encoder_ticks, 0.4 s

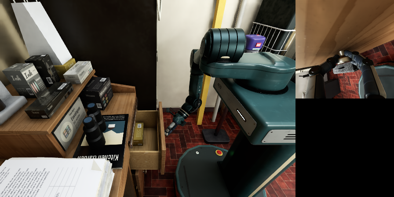R joints 9 86 111 85 60 46 -39, 334 -94 106, 67 47 -58, -22 -62 -76, 14, tips 0 -17 121, 10 6 122, -10 17 122. Torso joints 642. Camera 401 395 709, 4 -80 -60, -100 -2 -3
2155,3029,3308,3018,2736,2567,1599,14,0,-17,121,10,6,122,-10,17,122,642

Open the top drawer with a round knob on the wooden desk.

2420,3134,3321,3052,2311,2458,1685,0,0,9,107,10,-15,112,-10,-7,112,643
